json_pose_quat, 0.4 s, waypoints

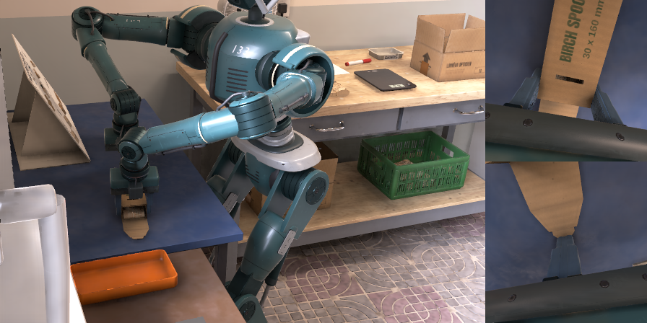R 340 -144 13, -5 -10 -99, 90 -43 0, 0. L 445 76 26, -11 -24 -96, -91 43 0, 61. Base. Camera 1181 1335 888, -58 -68 -44, -78 63 6
{"right": {"position": [0.340, -0.144, 0.013], "rotation": [0.029, 0.843, 0.534, -0.048], "gripper": 0.000}, "left": {"position": [0.445, 0.076, 0.026], "rotation": [0.113, 0.531, -0.837, 0.072], "gripper": 0.061}, "base": [0.000, 0.000, 0.000]}

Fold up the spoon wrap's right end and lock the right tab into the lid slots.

{"right": {"position": [0.344, -0.135, 0.018], "rotation": [0.022, 0.843, 0.536, -0.032]}, "left": {"position": [0.442, 0.071, 0.025], "rotation": [0.118, 0.532, -0.835, 0.074], "gripper": 0.053}, "base": [-0.001, 0.000, 0.000]}
